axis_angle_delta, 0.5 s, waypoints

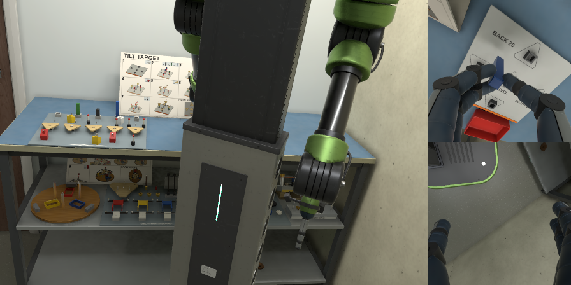R 129 -221 758, 20 0 -98, 98 0 20, 126, tips 0 -75 146, 12 74 147, -12 74 147. L 686 268 998, 0 -3 -100, 82 -57 2, 5, tips 0 11 145, 12 -13 146, -12 -11 146. Base. Camera -948 -214 1509, 86 28 -42, 36 -93 12

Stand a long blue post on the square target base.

right position: 0.0 0.0 0.0; rotation: 0.68 0.73 0.01 0.1; index: 0.0 0.0 0.0; middle: 0.0 0.0 0.0
left position: 4.8 -6.8 -2.0; rotation: 0.39 0.07 -0.92 4.4; gripper: 0.0; thumb: 0.0 -0.7 -0.3; index: 0.0 0.9 -0.4; middle: 0.0 0.2 -0.1
base: 0.0 0.0 0.0
